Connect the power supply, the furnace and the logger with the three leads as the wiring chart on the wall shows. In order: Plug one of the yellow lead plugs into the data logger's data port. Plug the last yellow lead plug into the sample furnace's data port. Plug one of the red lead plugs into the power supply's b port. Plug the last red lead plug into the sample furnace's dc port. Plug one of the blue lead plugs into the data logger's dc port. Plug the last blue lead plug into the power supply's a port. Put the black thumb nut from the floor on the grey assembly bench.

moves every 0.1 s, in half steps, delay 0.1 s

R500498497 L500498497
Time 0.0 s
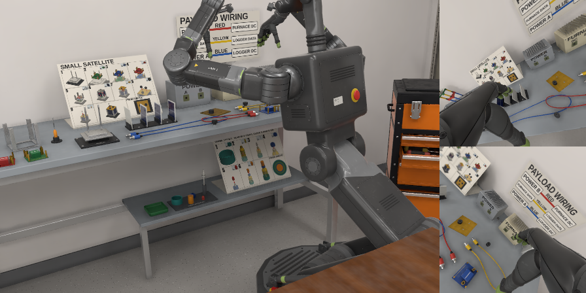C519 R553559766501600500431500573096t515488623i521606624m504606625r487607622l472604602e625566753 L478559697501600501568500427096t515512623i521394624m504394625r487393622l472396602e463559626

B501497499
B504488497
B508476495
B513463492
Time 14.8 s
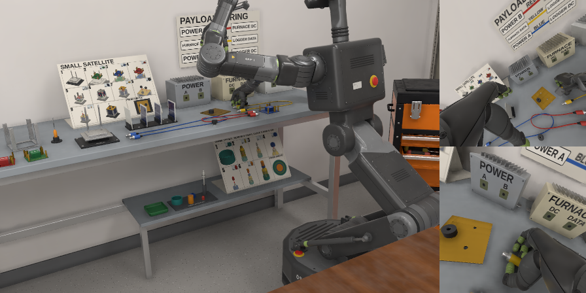C519 R514635772477596487451500587014t517525607i518564608m506543574r490540566l479539560e611594787 L495557724501600501560500420096t515512623i521394624m504394625r487393622l472396602e490556646

Rt500504500i500495500
R503500500t500499500i501495500
Ri501495500
Rt500500499i500499499
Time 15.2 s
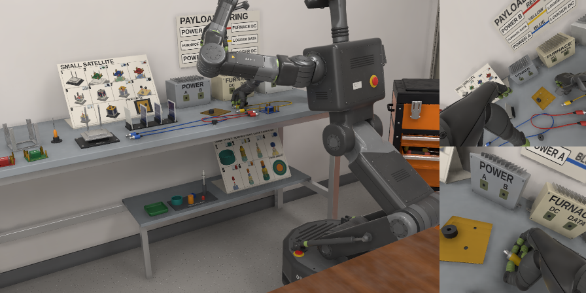C519 R514635772476596487451500587009t518527607i519558608m506543574r490540566l479539560e612594787 L495557724501600501560500420096t515512623i521394624m504394625r487393622l472396602e490556646

Rt501509497i501494496m500500498r500500498l500500498
Rt501516494i502489493m500500497r500500497
Rt501518492i503485491m500500497r500500497l501500497
Rm500500497r500500497
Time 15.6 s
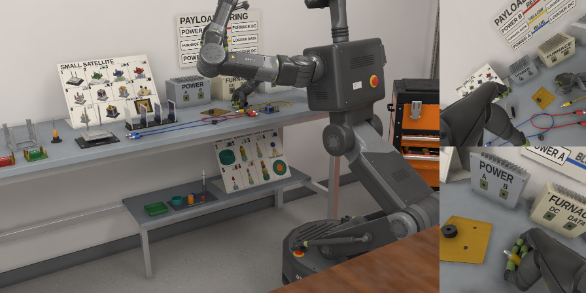C519 R514635772476596487451500587004t518531606i519557607m506543572r490540564l479539558e612594787 L495557724501600501560500420096t515512623i521394624m504394625r487393622l472396602e490556646

Rt501516492i503483490m500500497r500500497l501501497
Ri504482489m500500497r500500497
Rm500500497r500500497l500500498
Ri503483489m500500497r500500497l500500498
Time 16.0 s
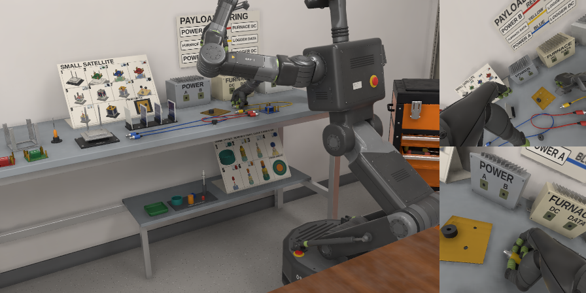C519 R514635772476596487451500587003t518532606i519557608m506543568r490540561l479540555e612594787 L495557724501600501560500420096t515512623i521394624m504394625r487393622l472396602e490556646

hold
Rm500500497r500501498l500501498
hold
hold
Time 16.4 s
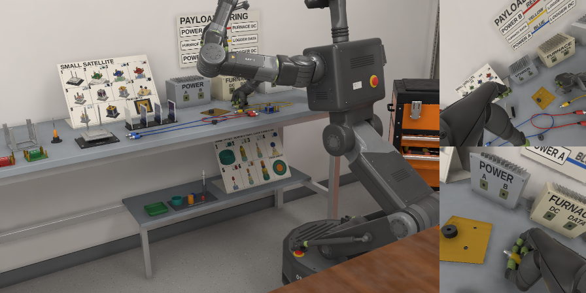C519 R514635772476596487451500587003t518533606i519558608m507544564r491540558l479540552e612594787 L495557724501600501560500420096t515512623i521394624m504394625r487393622l472396602e490556646

R506470500500506500500m500501499r499501499l500501499
R514442507500512500500
R542420525500526500500
R576422546500538497500t501511494i502486492m500501499r500501499e530446535 L504496499
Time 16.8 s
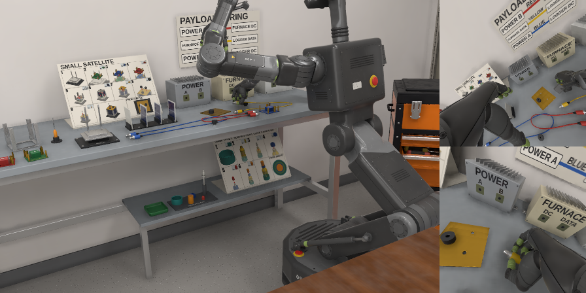C519 R515628773476596488456500590003t517533606i519558608m507544563r490541557l478542551e611592788 L495557724501600501560500420096t515512623i521394624m504394625r487393622l472396602e490556646

R596426560500546497500t501508496i502488494e543428545
R604434567499548496500t501510495i501486492r500502499e552414545
R608452568497550497500t502511493i501484490e561428540
R613466572497550497500t503513492i502483488e568434537
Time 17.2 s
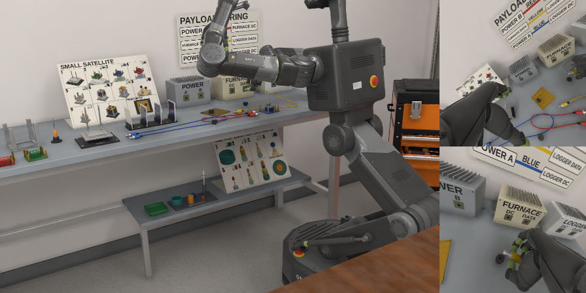C519 R534615785474597495486501599004t517533607i521558609m506545562r490543556l478542551e619579796 L496557724501600501560500420096t515512623i521394624m504394625r487393622l472396602e490556647

R613484575499548496500t503515491i502481487e574438532
R613494577499548496500e577432526
R614500579497550497500i504482489e578442521
R616504578497550497500e580452516
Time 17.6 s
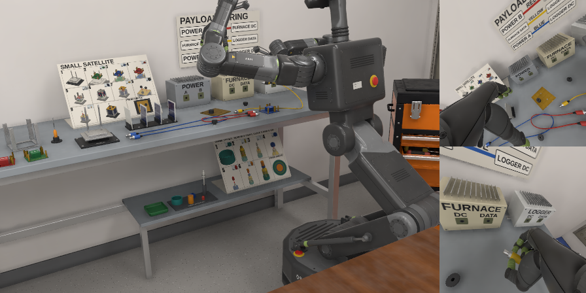C519 R555612800475597503519502598004t518533606i518558608m506545562r490543556l478542551e634567802 L495557724501600501560500420096t515512623i521394624m504394625r487393622l472396602e490556646

R614506579497550497500e577456511
R613508577497548497500e575472508
R613514575496548498500e575496508
R612522573496548498500t502513493i504483489e572498504
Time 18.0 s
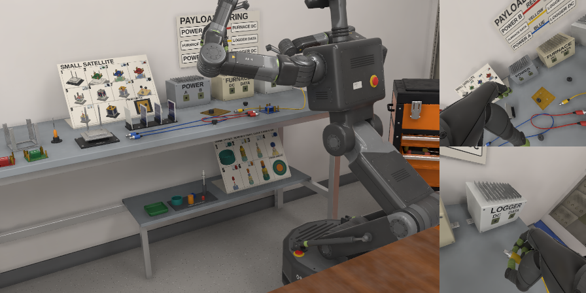C519 R578614816478597509551503586004t518533606i518558608m506545562r490543556l478542551e650558805 L495557724501600501560500420096t515512623i521394624m504394625r487393622l472396602e490556646

R606526575497548497500t501508496i503487493e561496501
R591526573499546498500t500506497i502489494l500501499
R551528569499536498500
R512532563499526498500t500505497
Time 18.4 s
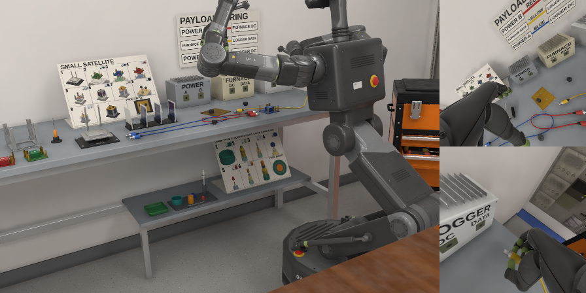C519 R597620831482598513575505565004t518532607i518558609m506545562r490543556l478542550e663559805 L496557724501600501560500420096t515512623i521394624m504394625r487393622l472396602e490556646

R486526551t501506496
R484520537500506500500t501508495i503487492l500499501
R490508519t501510494i503485491
Rt500506496i502489493
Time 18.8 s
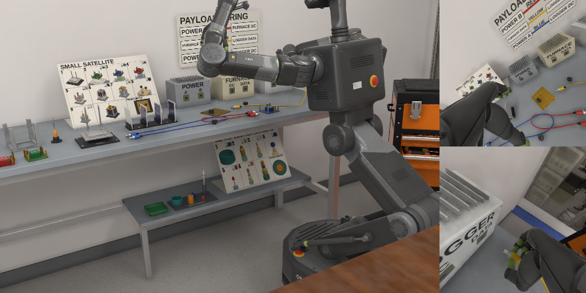C519 R596625841484598514581505558004t518532607i518558609m506545562r490543556l478542551e659562806 L495557725501600501560500420096t515512623i521394624m504394625r487393622l472396602e490556646

Rt500505497i502489494
R502498499
hold
hold
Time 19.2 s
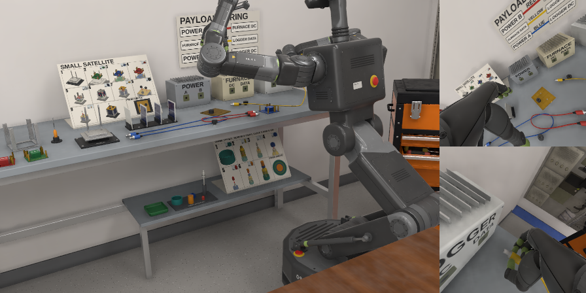C519 R595625841484598514581505558005t518532607i518558609m506545562r490544556l478542551e658562806 L496557724501600501560500420096t515512623i521394624m504394625r487393622l472396602e490556646

hold
R502498499
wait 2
R492498509503500500500
R484498521503502500500
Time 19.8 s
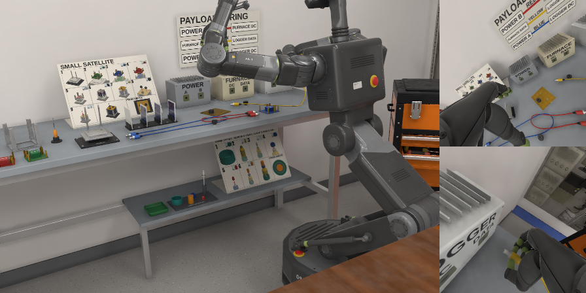C519 R595625841484598514581505558005t518532607i518558609m506545562r490544556l478542551e658562806 L496557724501600501560500420096t515512623i521394624m504394625r487393622l472396602e490556646

R479498528503504500500
R482498528503506503500
R484498524
R487498522504504502500
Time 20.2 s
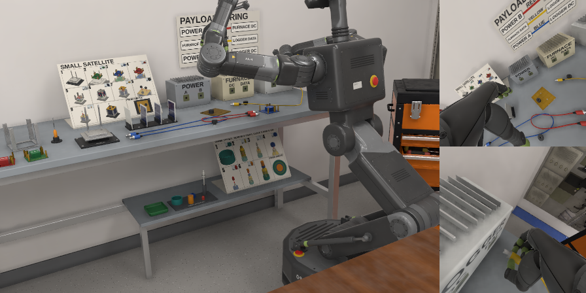C519 R591625846484597516582504557005t518532607i518558609m506545562r490544556l478542551e654563806 L495557724501600501560500420096t515512623i521394624m504394625r487393622l472396602e490556646

R487498519
R491498518
R495498515
R496496514
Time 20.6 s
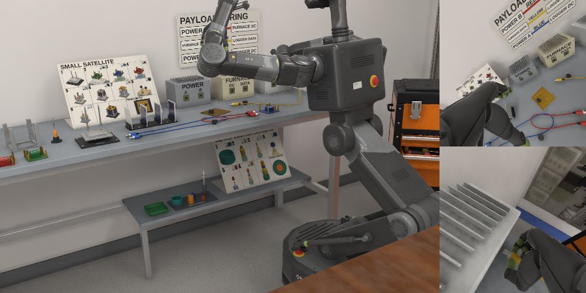C519 R589625851484597518583504555005t518532607i518558609m506545562r490544556l478542551e650564806 L496557724501600501560500420096t515512623i521394624m504394625r487393622l472396602e490556646

R496496511
R496498508
Rt500506496i503488493
Rt501508495i503487491
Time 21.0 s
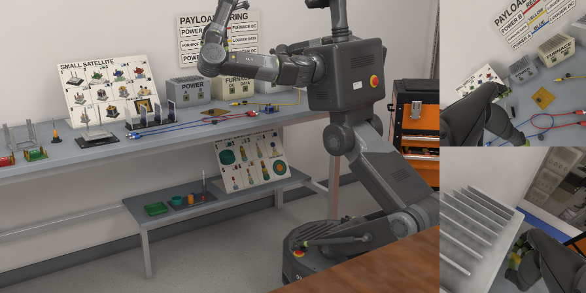C519 R588625853484597518583504555004t517532607i518558609m506545562r490544556l478542551e648564805 L496557724501600501560500420096t515512623i521394624m504394625r487393622l472396602e490556646

Rt501510494i501485490
Rt503511494i500484490
Rt504512494i502483489
Rt505514492i503481487
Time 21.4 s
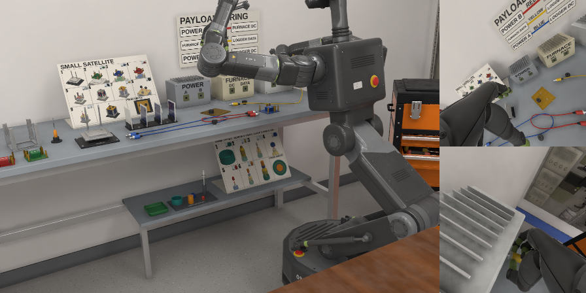C519 R588625853484597518583504555003t515533606i519558608m506545562r490544556l478542551e648564805 L496557724501600501560500420096t515512623i521394624m504394625r487393622l472396602e490556646

Ri504482488
hold
R504498492
R513498478
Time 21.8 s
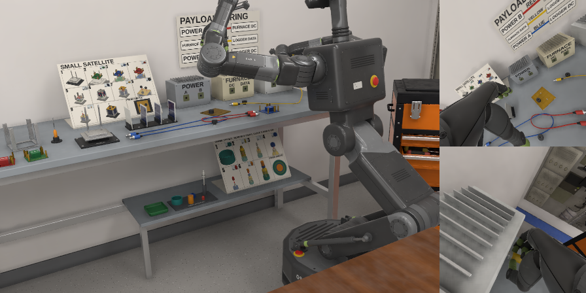C519 R588625853484597518583504555003t515533606i518557608m506545562r490544556l478542551e648564805 L496557724501600501560500420096t515512623i521394624m504394625r487393622l472396602e490556646

R523498462t503513493i503483490
R531498453t502509495i503487492l501500499
R528498455t501504497i501491495
R520498465t501506496i502488493
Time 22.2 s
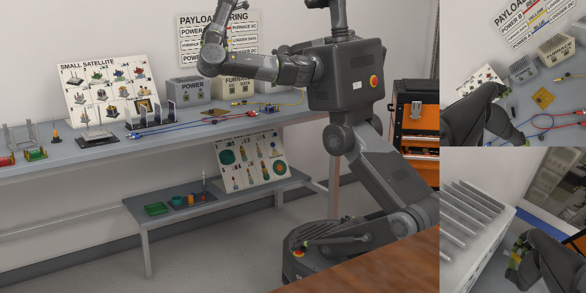C519 R591625847484597518583504555004t517532607i519558608m506545562r490544556l478542551e653563806 L495557725501600501560500420096t515512623i521394624m504394625r487393622l472396602e490556646

R510498481
Rt500505497i502489494
hold
Rl500500501
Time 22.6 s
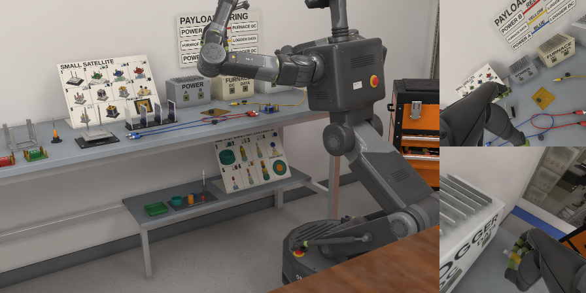C519 R593625842484597518583504555004t518532607i518558608m506545562r490543556l478542550e656563806 L496557724501600501560500420096t515512623i521394624m504394625r487393622l472396602e490556646

hold
hold
hold
hold
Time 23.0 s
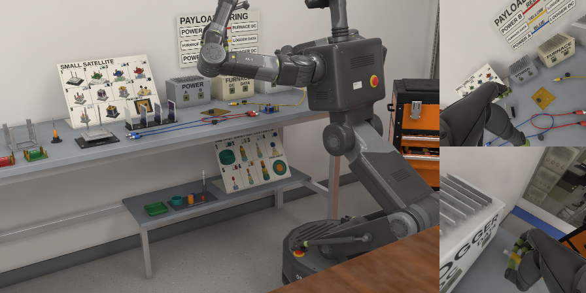C519 R594625842484597518583504555005t518532607i518558608m506545562r490544556l478542551e656563806 L496557724501600501560500420096t515512623i521394624m504394625r487393622l472396602e490556646

hold
hold
hold
hold
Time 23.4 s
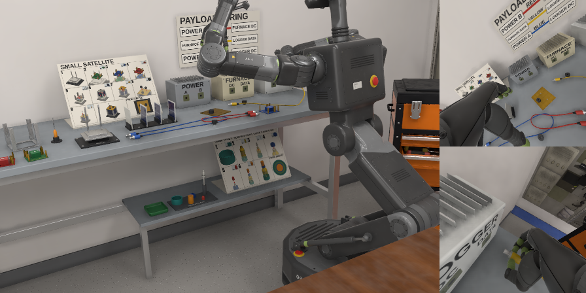C519 R593625842484597518583504555005t518532607i518558608m506545562r490544556l478542551e656563806 L496557724501600501560500420096t515512623i521394624m504394625r487393622l472396602e490556646

R495498510499502498500
R488498520497504497500
R486498527496504498500
R488498526496504498500
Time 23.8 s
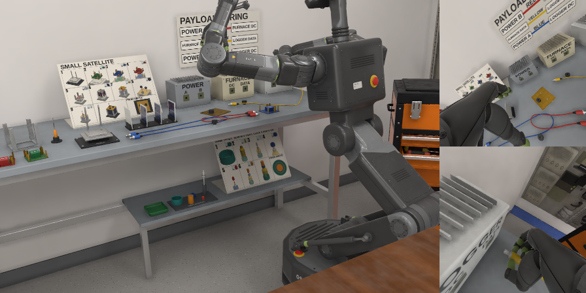C519 R592625845485597517584503554005t518532607i518558608m506545562r490544556l478542551e654563806 L496557724501600501560500420096t515512623i521394624m504394625r487393622l472396602e490556646

R489496525496504498500
R490496522496504498500
R490496519
R492498515500502500500
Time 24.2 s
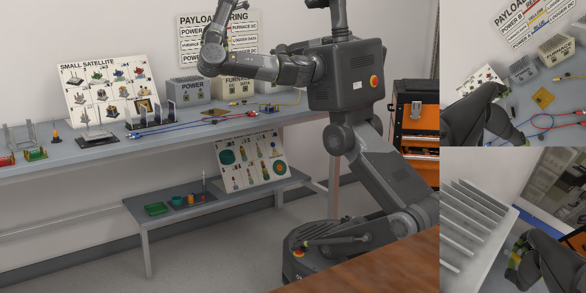C519 R590625850487598514586504551005t518532607i518558608m506545562r490544556l478542551e648564805 L496557724501600501560500420096t515512623i521394624m504394625r487393622l472396602e490556646

R493498514
R496498511
R498498510
R496498508
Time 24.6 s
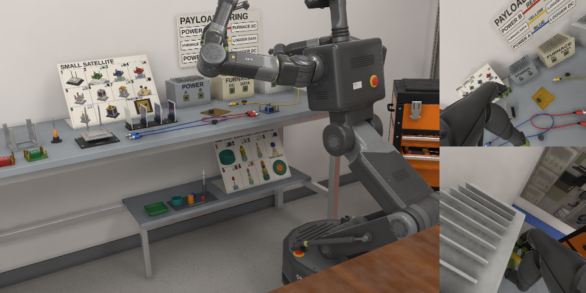C519 R588625852487598514586504551004t517532607i518558608m506545562r490544556l478542551e645564805 L496557724501600501560500420096t515512623i521394624m504394625r487393622l472396602e490556646

Rt501507496i503487493
Rt501509495i503486491
Rt502510494i504484490
Rt503512493i504483489
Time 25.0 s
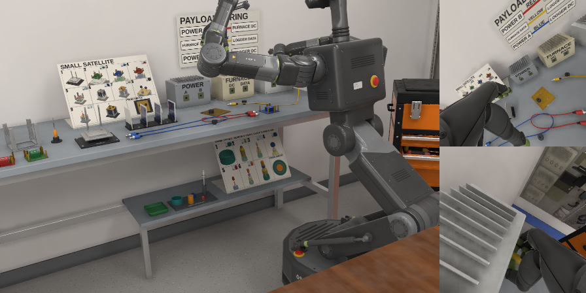C519 R588625853487598514586504550004t516532607i518558608m506545562r490544556l478542551e645565805 L496557724501600501560500420096t515512623i521394624m504394625r487393622l472396602e490556646

Rt503514492i504482488
Ri504481487
Ri504481488
R503498497i504482488
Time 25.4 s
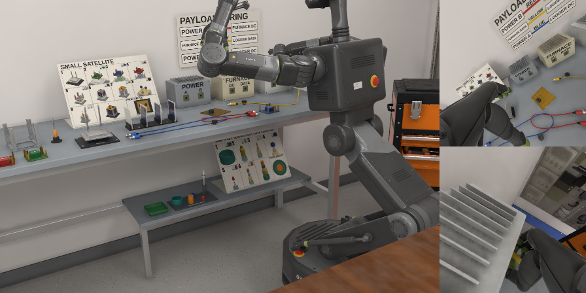C519 R588625853487598514586504550004t516533606i518558608m506545562r490544556l478542551e644565805 L496557724501600501560500420096t515512623i521394624m504394625r487393622l472396602e490556646

R510498481
R522498461
R532498442t502512493i504483489
R536498441t501508496i503487493l500500499
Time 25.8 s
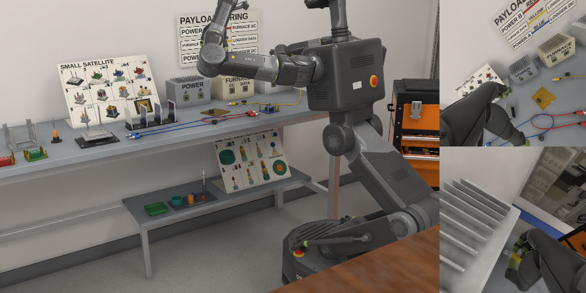C519 R590625848487598515586504551004t517533606i518558608m506545562r490544556l478542551e648564805 L495557725501600501560500420096t515512623i521394624m504394625r487393622l472396602e490556646

R528498453i503486492
R517498470t501510495i503485491
Rt501509495l501500500
Rt500505497i502489494
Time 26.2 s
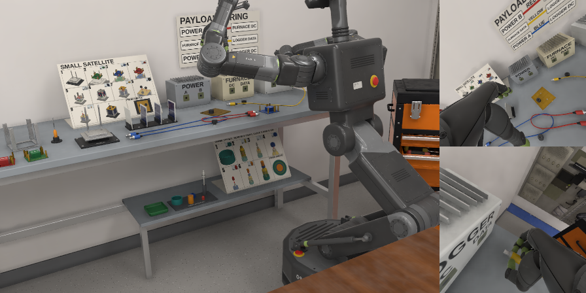C519 R595625840487598515586504551004t517532607i519558608m506545562r490544556l478542550e655564806 L496557724501600501560500420096t515512623i521394624m504394625r487393622l472396602e490556646

hold
hold
hold
hold
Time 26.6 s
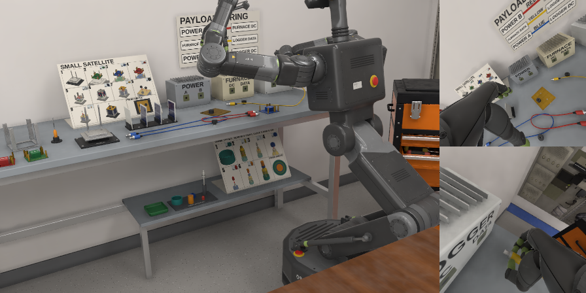C519 R594625840487598515586504551004t517532607i518558608m506545562r490544556l478542550e655564806 L496557724501600501560500420096t515512623i521394624m504394625r487393622l472396602e490556646

hold
hold
R495496512
R486496527503500500500
R483498535504500502500
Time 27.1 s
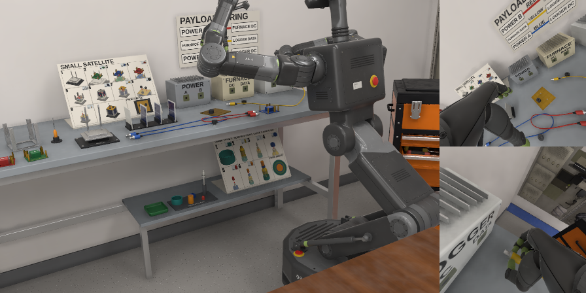C519 R594625840487598515586504551005t517532607i518558608m506545562r490544556l478542550e654564806 L496557724501600501560500420096t515512623i521394624m504394625r487393622l472396602e490556646

R484498534504500502500
R487496532504500502500
R488496529504500502500
R488496523
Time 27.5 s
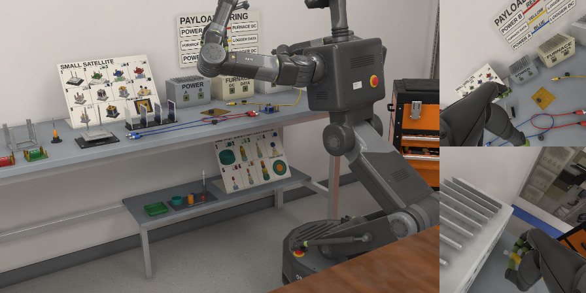C519 R591625848486598517586503551005t517532607i518558608m506545562r490544556l478542550e650564806 L495557724501600501560500420096t515512623i521394624m504394625r487393622l472396602e490556646

R491496521
R492498515
R495498512
R496498508
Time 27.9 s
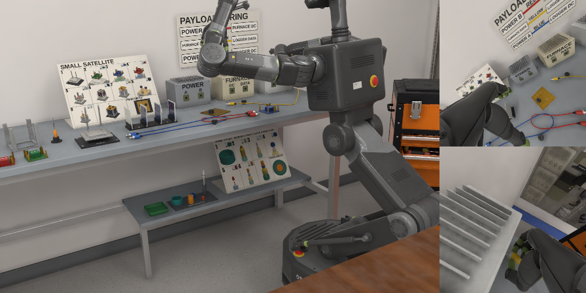C519 R588625852486597518586503551005t517532607i518558608m506545562r490544556l478542550e647564805 L496557724501600501560500420096t515512623i521394624m504394625r487393622l472396602e490556646

R499498508501500502500
R498498504
Rt501506496l500500501
Rt502508495i503487492
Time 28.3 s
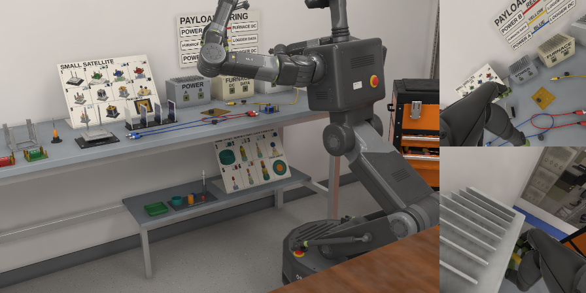C519 R588625853486597518586503551004t517532607i518558608m506545562r490544556l478542550e646565805 L496557724501600501560500420096t515512623i521394624m504394625r487393622l472396602e490556646

R500498503t502510494i503485491
Rt502512493i504484490
Rt502513492i504483489
Rt502515492i504481488
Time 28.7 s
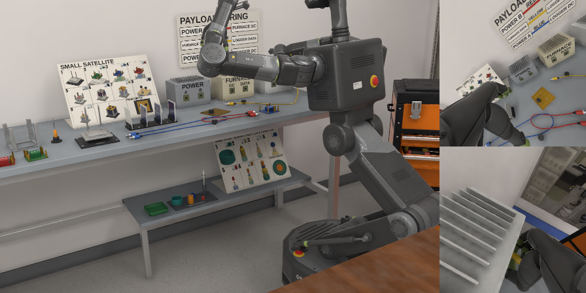C519 R587625854486597518586503551004t517532607i518558608m506545562r490544556l478542551e646565805 L496557724501600501560500420096t515512623i521394624m504394625r487393622l472396602e490556646

hold
Ri504482488
Ri504482489
R498498501
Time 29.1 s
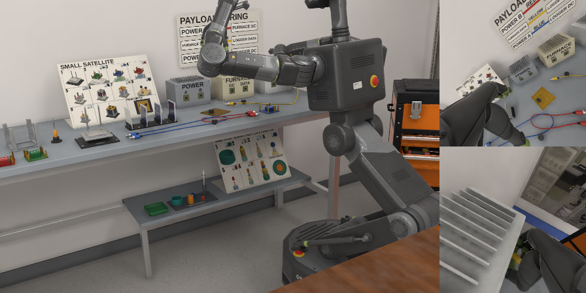C519 R588625854486597518586503551004t517533607i519557608m506545562r490544556l478542551e646565805 L496557724501600501560500420096t515512623i521394624m504394625r487393622l472396602e490556646

R497498503
R494498508
R491496511
R490496513
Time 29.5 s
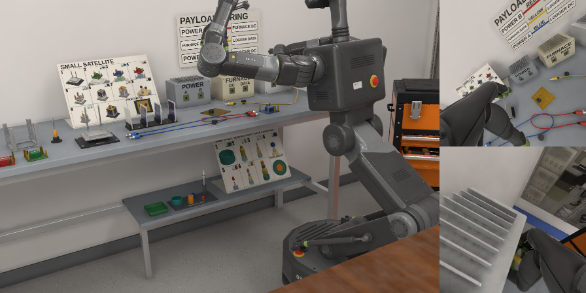C519 R587625854486597518586503550004t516533607i518558608m506545562r490544556l478542551e645565805 L496557724501600501560500420096t515512623i521394624m504394625r487393622l472396602e490556646

R489496515
R489496515
R490496513
R490496513t504516491
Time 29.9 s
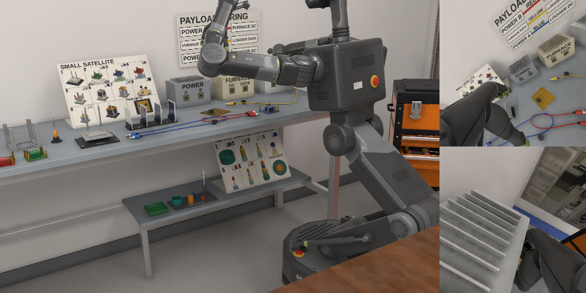C519 R586625856486597518586503550004t515533606i518558608m506545562r490544556l478542551e643565805 L496557724501600501560500420096t515512623i521394624m504394625r487393622l472396602e490556646

hold
R494498508
R497498503
R498496501
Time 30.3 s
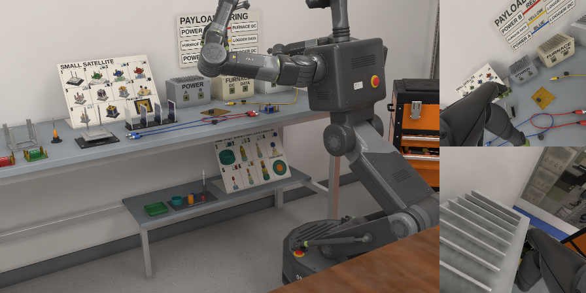C519 R586625856486597518586503550003t515533606i518558608m506545562r490544556l478542551e643565804 L496557724501600501560500420096t515512623i521394624m504394625r487393622l472396602e490556646

hold
hold
hold
R500498500
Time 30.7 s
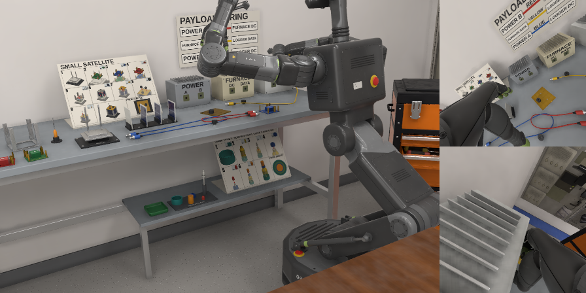C519 R586625856486597518586503550004t516533606i518558608m506545562r490544556l478542551e643565805 L496557724501600501560500420096t515512623i521394624m504394625r487393622l472396602e490556646

R505498496
hold
hold
Rt502511493i503486492
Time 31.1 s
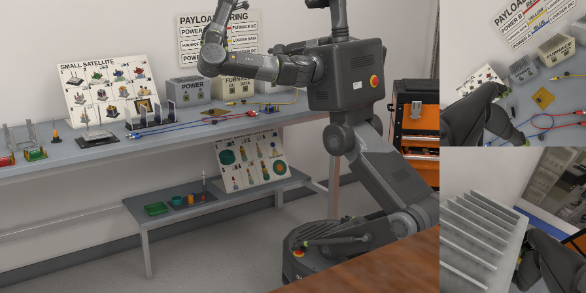C519 R586625855485597519586503551004t517533606i518558608m506545562r490544556l478542551e644565805 L495557725501600501560500420096t515512623i521394624m504394625r487393622l472396602e490556646

R503498500t501509496i502489494
Rt500503498i501496498
Rt500499500i500499500
R503500500i500501500
Rt500498499
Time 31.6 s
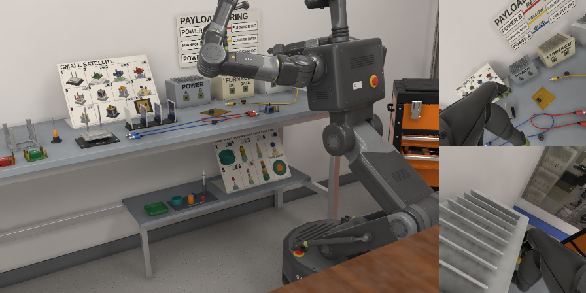C519 R586625855486597518586503551006t516532607i518559609m506545562r490544556l478542551e644565805 L495557724501600501560500420096t515512623i521394624m504394625r487393622l472396602e490556646

Rt500498499i500502499
Rt500494499i499507499m500499502r500499501l500499501
Rt500490500i499512499m500499506r500500503
Ri499508500r500499504l501498505
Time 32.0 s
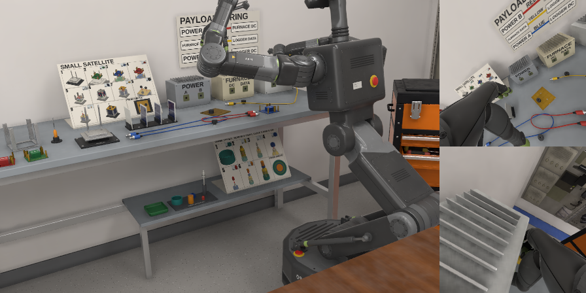C519 R587625856486597518586503551013t517527606i518564608m506545564r490543556l478541551e644565805 L495557724501600501560500420096t515512623i521394624m504394625r487393622l472396602e490556646

Rt500498500m500500506r500498507l501499504
R502494496t501502500m500500506
R505474485t500503500m500499505r500500503l500500502
R508452469500496500500r500500502e518468500
